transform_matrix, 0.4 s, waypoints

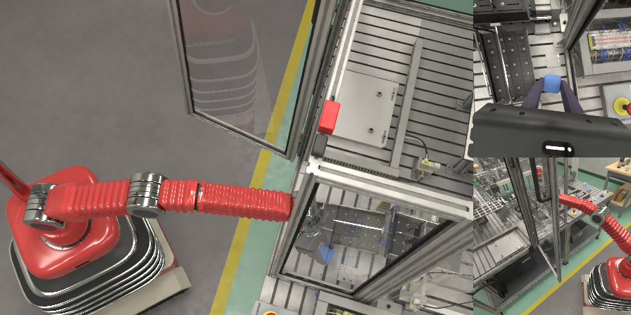R 692 -510 95, 21 -35 -91, -86 -51 0, 43. Camera 287 -698 1664, 19 34 -92, 88 -47 0
matrix: 0.462 -0.862 0.206 0.692 -0.789 -0.506 -0.349 -0.510 0.405 -0.002 -0.914 0.095; gripper: 0.043

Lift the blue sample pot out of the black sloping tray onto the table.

matrix: 0.457 -0.865 0.206 0.692 -0.790 -0.502 -0.352 -0.513 0.407 -0.002 -0.913 0.055; gripper: 0.037
